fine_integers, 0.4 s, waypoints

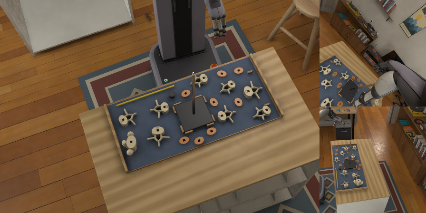R 458 -8 1255, 0 0 -100, 100 0 0, 81, tips 13 -10 103, 18 89 104, 3 89 105, -11 90 102. Base. Camera 1290 -342 2475, -43 5 -90, 26 96 -7
45753,-828,125523,-22195,-22206,-8,8060,1252,-1025,10332,1776,8898,10428,330,8947,10526,-1056,8989,10218,0,0,0

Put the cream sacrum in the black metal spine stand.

45446,-616,125412,-22224,-22227,-29,8060,1252,-1024,10333,1776,8897,10428,329,8946,10527,-1056,8988,10219,2846,-1677,268
